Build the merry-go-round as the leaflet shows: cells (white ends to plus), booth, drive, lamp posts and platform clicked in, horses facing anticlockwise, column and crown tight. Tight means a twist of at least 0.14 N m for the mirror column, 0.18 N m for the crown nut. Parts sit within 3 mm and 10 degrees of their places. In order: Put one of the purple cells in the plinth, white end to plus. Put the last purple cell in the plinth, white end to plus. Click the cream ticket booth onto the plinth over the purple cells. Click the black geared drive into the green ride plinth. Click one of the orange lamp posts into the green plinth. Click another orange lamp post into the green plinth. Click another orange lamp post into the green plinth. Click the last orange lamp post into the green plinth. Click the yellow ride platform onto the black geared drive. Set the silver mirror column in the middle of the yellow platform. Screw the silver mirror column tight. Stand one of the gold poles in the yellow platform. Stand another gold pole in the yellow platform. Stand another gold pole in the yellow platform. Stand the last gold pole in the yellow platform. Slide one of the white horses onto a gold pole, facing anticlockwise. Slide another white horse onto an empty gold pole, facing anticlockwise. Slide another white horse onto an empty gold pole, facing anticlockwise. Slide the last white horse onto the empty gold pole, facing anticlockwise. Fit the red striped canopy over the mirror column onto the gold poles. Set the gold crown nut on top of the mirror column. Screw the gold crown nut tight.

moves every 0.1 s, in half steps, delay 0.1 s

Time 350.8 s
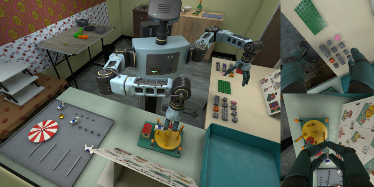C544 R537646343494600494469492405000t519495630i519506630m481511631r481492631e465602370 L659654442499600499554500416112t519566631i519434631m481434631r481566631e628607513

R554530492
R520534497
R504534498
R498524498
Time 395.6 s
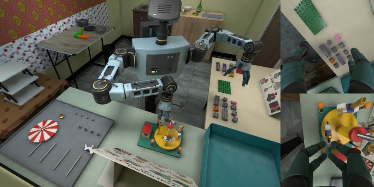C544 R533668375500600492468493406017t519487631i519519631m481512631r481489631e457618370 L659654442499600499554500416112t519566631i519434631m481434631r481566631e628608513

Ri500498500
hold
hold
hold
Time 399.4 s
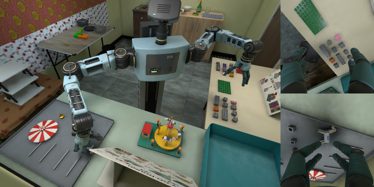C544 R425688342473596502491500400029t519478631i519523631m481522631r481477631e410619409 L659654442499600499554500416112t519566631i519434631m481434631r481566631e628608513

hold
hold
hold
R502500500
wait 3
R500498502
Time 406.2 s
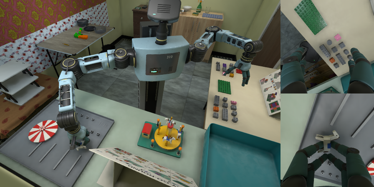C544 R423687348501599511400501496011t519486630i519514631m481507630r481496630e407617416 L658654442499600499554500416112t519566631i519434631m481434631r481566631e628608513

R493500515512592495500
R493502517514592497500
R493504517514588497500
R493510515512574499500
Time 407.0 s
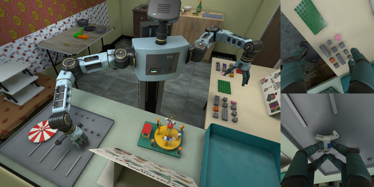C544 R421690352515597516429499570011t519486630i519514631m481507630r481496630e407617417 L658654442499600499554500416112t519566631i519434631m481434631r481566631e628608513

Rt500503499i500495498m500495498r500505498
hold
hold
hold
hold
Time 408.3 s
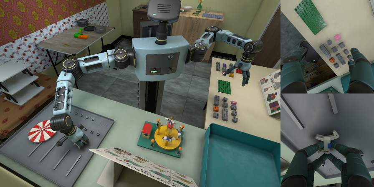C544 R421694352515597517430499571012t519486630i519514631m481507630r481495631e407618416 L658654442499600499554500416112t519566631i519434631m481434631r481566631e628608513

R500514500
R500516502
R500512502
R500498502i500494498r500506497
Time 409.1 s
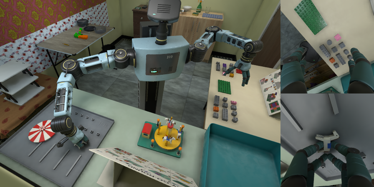C544 R421696352516597517430499571012t519486630i519514631m481507630r481495631e407619416 L658654442499600499554500416112t519566631i519434631m481434631r481566631e628608513

hold
Rm500494497r500506497
Rt500502500i500497499m500497499r500503499
Rt500499500i500501500m500501500r500499500
Rt500497500i500503500m500503500r500497500
Rt500495500i500505500m500505500r500495500
Rt500491500i500508500m500512500r500486500
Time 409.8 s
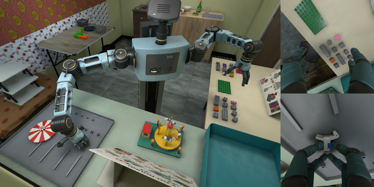C544 R421696352516597517430499571015t519485631i519516631m481509631r481493631e407619416 L658654442499600499554500416112t519566631i519434631m481434631r481566631e628608513

Rt500495500i500505500r500486500
Rm500509500
hold
hold
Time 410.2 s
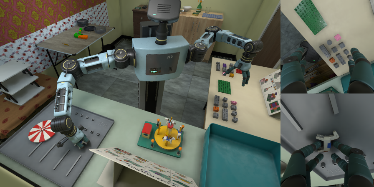C544 R421696352516597517430499571028t519478631i519522631m481519631r481481631e407619416 L658654442499600499554500416112t519566631i519434631m481434631r481566631e628608513

hold
hold
R500470502498498498500t500491500i500509500m500510500r500491500
R500442502494492494500t500482500i500518500m500519500r500481500
R498428500481474483500i500517500r500483500
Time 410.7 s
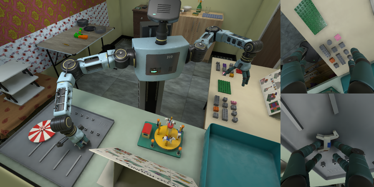C544 R421694352516597517430499571036t519474631i519525631m481525631r481475631e407618416 L658654442499600499554500416112t519566631i519434631m481434631r481566631e628608513

R496436500466454472500
R494456500453440465500
R494472500447434466500
R492484503442434468500
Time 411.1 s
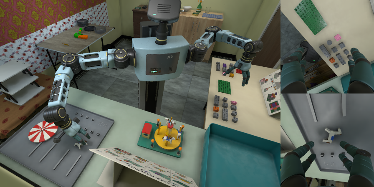C544 R420684352527596505416522550063t519460631i519539631m481539631r481461631e405614423 L658654443499600499554500416112t519566631i519434631m481434631r481566631e628608513

R492490501438434470500
R492494501434436473500
R494494498430438477500
R492496501426440481500
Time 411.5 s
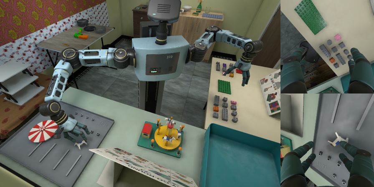C544 R420683352545588487412546505064t519460631i519540631m481540631r481461631e404611431 L658654443499600499554500416112t519566631i519434631m481434631r481566631e628608513

R494496500425444483500
R494498500421446488500
R494500496419450490500e497520518
R496502496415452494500
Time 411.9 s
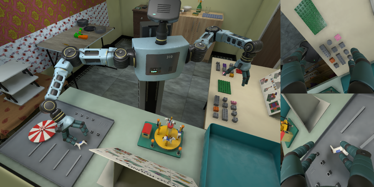C544 R419682351561573470422547458064t519460631i519540631m481540631r481461631e404611435 L658654443499600499554500416112t519566631i519434631m481434631r481566631e628608513

R496504496414456496500e500534506 Le500498500
R494508496418462500500
R494510496422470502500
R494518496436478503500
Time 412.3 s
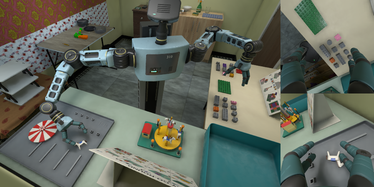C544 R418682351572554456438522425064t519460631i519540631m481540631r481461631e404616437 L658654443499600499554500416112t519566631i519434631m481434631r481566631e628607513

R500526498456486501500
R502526500476492502500e506548500
R504518500490496501500e506532504
R502508500e504520504
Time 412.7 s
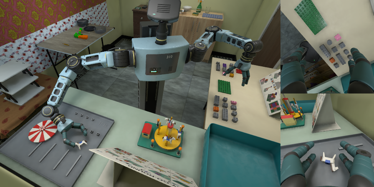C544 R418686350576542450444502417064t519460631i519540631m481540631r481461631e405626438 L658654443499600499554500416112t519566631i519434631m481434631r481566631e628607513

Re502512502
hold
R500500500
hold
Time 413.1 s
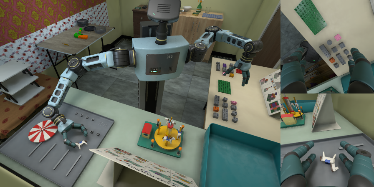C544 R418687350576542450445501417064t519460631i519540631m481540631r481461631e405628438 L658654443499600499554500416112t519566631i519434631m481434631r481566631e628607513

hold
R500500500
R500504500502504504500
R500508500505510508500
R502510500507512510500
R502512502507510508500
R502512500505508508500
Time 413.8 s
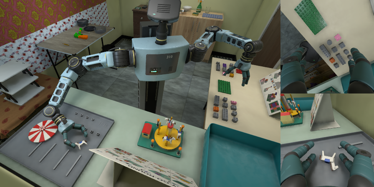C544 R418688350573545448441501419064t519460631i519540631m481540631r481461631e405628440 L658654443499600499554500416112t519566631i519434631m481434631r481566631e628607513

R502514500504508506500
R502514500
R502516500
R502516500
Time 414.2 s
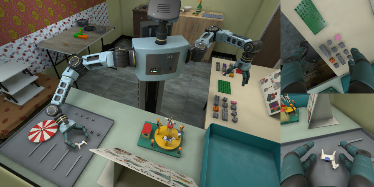C544 R418690350569549446438501422064t519460631i519540631m481540631r481461631e405628442 L658654443499600499554500416112t519566631i519434631m481434631r481566631e628607513

R500516498
R500516500
R500514500
R500512500e497488486
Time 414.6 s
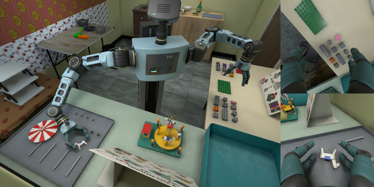C544 R418693350568549446438501422064t519460631i519540631m481540631r481461631e405628440 L658654443499600499554500416112t519566631i519434631m481434631r481566631e628607513

R500510500e497484486
hold
R502502500
hold
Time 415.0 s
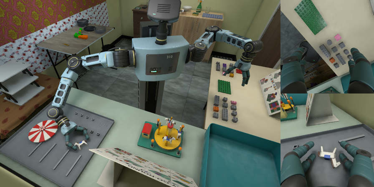C544 R418694350568549446437501422064t519460631i519540631m481540631r481460631e405627438 L658654443499600499554500416112t519566631i519434631m481434631r481566631e628607513

Rr500499500
hold
R500500500
Rm500500501
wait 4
Rt500505500i500495500m500496500r500505500
hold
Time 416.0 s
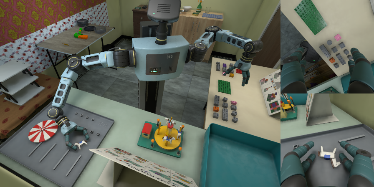C544 R418694350568549446437501422064t519460631i519540631m481540632r481460631e405627438 L658654443499600499554500416112t519566631i519434631m481434631r481566631e628607513

R502498500t500505500i500495500r500505500
Rt500505500i500495500m500495499r500505500
Rt500505500i500495500r500505500
R500498500t500505500i500495500m500495500r500505500
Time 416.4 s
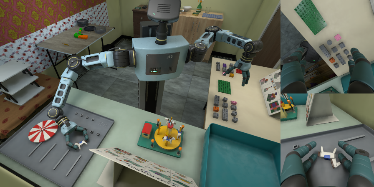C544 R418694350568549446437501422052t519467631i519534631m481536631r481465631e405627439 L658654443499600499554500416112t519566631i519434631m481434631r481566631e628607513

Rt500505500i500495500m500495500r500505500
Rt500505500i500495500m500495500r500505500
Rt500505500i500495500m500495500r500505500
Rt500505500i500495500m500495500r500505500
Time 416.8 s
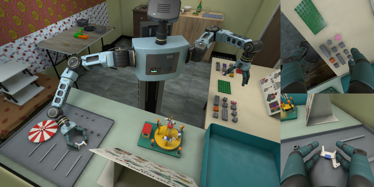C544 R418694350568549446437501422040t519473631i519529631m481531631r481471631e405627439 L658654443499600499554500416112t519566631i519434631m481434631r481566631e628607513

Rt500505500i500495500m500495500r500505500
Rt500504500i500495500m500495500r500505500
Rt500504500i500495500m500495500r500505500
Rt500504500i500495500m500495500r500505500
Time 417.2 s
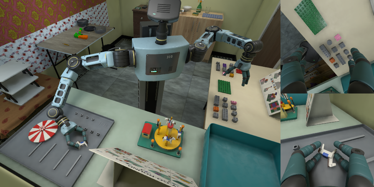C544 R418694350568549446437501422029t519478631i519523631m481526631r481476631e405627439 L658654443499600499554500416112t519566631i519434631m481434631r481566631e628607513

Rt500504500i500495500m500499500r500501500
Rt500504500i500495500m500501500r500500499
Rt500504501i500495500m500500499
Rt500504500i500495500
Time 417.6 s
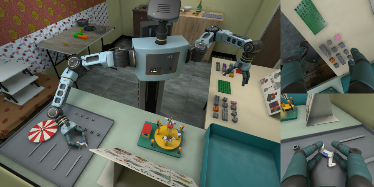C544 R418694350568549446437501422018t519483631i519517631m481525631r481476631e405627439 L658654443499600499554500416112t519566631i519434631m481434631r481566631e628607513

Rt500505500i500495500m500499500
Rt500506500i500495500m500500501r500499501
Rt500505500i500495500m500501500
Rt500505500i500495500r500499500
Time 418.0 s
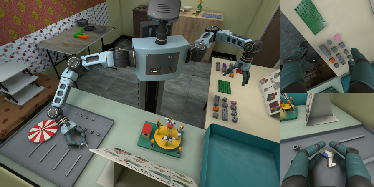C544 R418694350568549446437501422007t519489631i519512631m481525631r481476631e405627439 L658654443499600499554500416112t519566631i519434631m481434631r481566631e628607513

Rt500505500i500495500
Rt500505500i500495500
Rt500502499i500497498m500496499r500504499
Rt500506497i500491496m500489498r500511498
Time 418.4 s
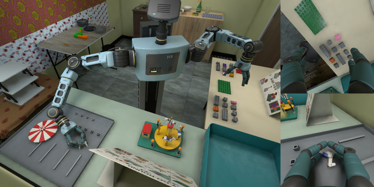C544 R418694350568549446437501422000t519494632i519508632m481526631r481475631e405627439 L658654443499600499554500416112t519566631i519434631m481434631r481566631e628607513

Rt500502499i500496499m500496500r500504500
Rt500502500i500497500m500497501r500503501
Rm500498501r500502501
Rm500497501r500503501
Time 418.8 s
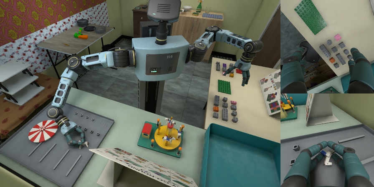C544 R418694350568549446437501422000t519494631i519507632m481520631r481481631e405627439 L658654443499600499554500416112t519566631i519434631m481434631r481566631e628607513

Rm500496500r500504500
Rm500495500r500505500
Rm500495500r500505500
Rm500495500r500505500
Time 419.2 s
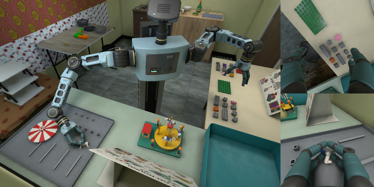C544 R418694350568549446437501422000t519494632i519507632m481516631r481485631e405627439 L658654443499600499554500416112t519566631i519434631m481434631r481566631e628607513

Rm500495500r500505500
Rt500505498i500492497m500494498r500506498
Rt500510495i500485493m500488494r500513494
Rt500514493i500479488m500481490r500519490
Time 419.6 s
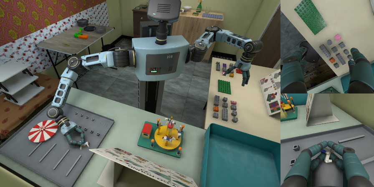C544 R418694350568549446437501422000t519494631i519507632m481514632r481487632e405627439 L658654443499600499554500416112t519566631i519434631m481434631r481566631e628607513

hold
hold
R500496500i500480489
R500490500
